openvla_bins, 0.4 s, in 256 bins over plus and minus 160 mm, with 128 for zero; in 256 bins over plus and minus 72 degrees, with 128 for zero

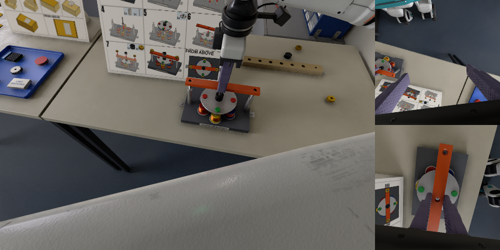R 104 -123 508, 0 50 86, -19 85 -49, 26. L -262 -165 127, 0 50 87, -97 21 -12, 128. Base. Head -14 60. Camera 510, 0 -50 -87

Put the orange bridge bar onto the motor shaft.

128 128 129 128 128 128 0 128 128 128 128 128 128 255 128 128 128 128 128
